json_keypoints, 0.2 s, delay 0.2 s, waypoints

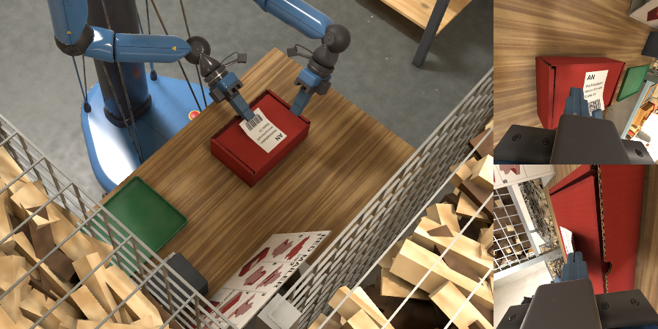R 474 -26 881, 88 -2 -47, -47 1 -88, 0. L 564 69 903, 2 -59 -81, -7 -81 59, 0. Base. Camera 1129 -846 2503, -30 38 -87, 74 67 4
{"right": {"points": [367.7, -22.8, 937.9, 478.3, -25.8, 890.3, 468.8, -25.7, 872.5]}, "left": {"points": [562.4, 139.8, 1000.2, 563.7, 60.7, 909.3, 565.0, 76.8, 897.5]}, "base": [0.0, 0.0, 0.000]}

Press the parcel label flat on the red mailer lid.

{"right": {"points": [368.3, -22.8, 938.2, 478.4, -26.0, 889.5, 468.8, -25.8, 871.9]}, "left": {"points": [565.6, 69.5, 988.6, 567.2, -9.6, 897.7, 568.5, 6.6, 886.0]}, "base": [-0.1, -0.1, -0.001]}
